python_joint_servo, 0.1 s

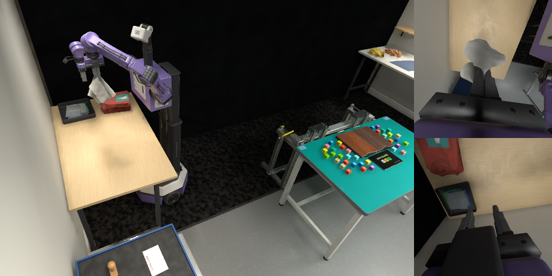R joints 114 56 96 108 57 140 9, 436 -224 1217, 0 0 -100, 12 99 0, 44. L joints 150 26 68 71 75 152 -115, 437 152 1408, 0 1 -100, -99 11 0, 6. Torso joints 809. Base. Camera 795 1629 2219, -48 -59 -65, -81 57 8
right.servo_j([1.984, 0.975, 1.668, 1.883, 1.001, 2.446, 0.164])
right.gripper.move(0.044)
left.servo_j([2.620, 0.453, 1.194, 1.244, 1.303, 2.655, -2.000])
left.gripper.move(0.006)
torso.move(0.809)
base.move(0.000, 0.000, 0.000)

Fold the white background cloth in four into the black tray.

left.gripper.move(0.000)
